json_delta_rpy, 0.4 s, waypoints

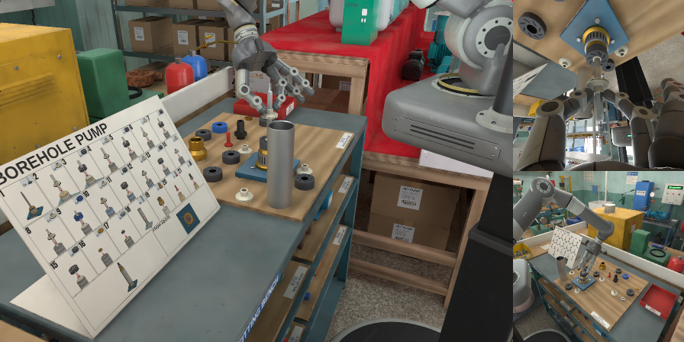R 487 143 203, -57 13 -81, -32 -94 7, 15, tips 0 -20 176, 30 110 168, 0 18 178, -30 110 168. Base. Camera -238 860 546, 65 -60 -47, -68 -73 0

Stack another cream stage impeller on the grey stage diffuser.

{"arm": {"position": {"x": -0.3, "y": -0.2, "z": -55.0}, "rotation": {"roll": -0.1, "pitch": -0.4, "yaw": -0.1}, "grip": 0.00, "thumb": {"thumb_x": 0.0, "thumb_y": 5.0, "thumb_z": -2.0}, "index": {"index_x": 0.0, "index_y": -6.6, "index_z": 4.1}, "middle": {"middle_x": 0.0, "middle_y": -8.5, "middle_z": -3.0}, "ring": {"ring_x": 0.0, "ring_y": -6.5, "ring_z": 3.9}}, "base": {"forward": 0.1, "left": 0.0, "turn_left": 0.0}}
